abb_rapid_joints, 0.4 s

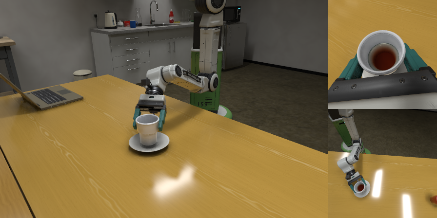R joints 59 -3 -32 119 21 -66 155, 791 -214 803, 82 -4 -58, -5 -100 0, 82. Torso joints 413. Camera 1571 -32 1202, -91 -14 -39, -14 99 -3
MoveAbsJ [59.1,-3.1,-31.6,119.2,20.7,-66.3,155.3], vmax, fine, tool0;
g_MoveTo 82.2;
Set_torso [413.1];

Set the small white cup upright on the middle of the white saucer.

MoveAbsJ [59.0,-3.6,-31.4,117.5,21.0,-64.3,154.2], vmax, fine, tool0;
g_MoveTo 72.6;
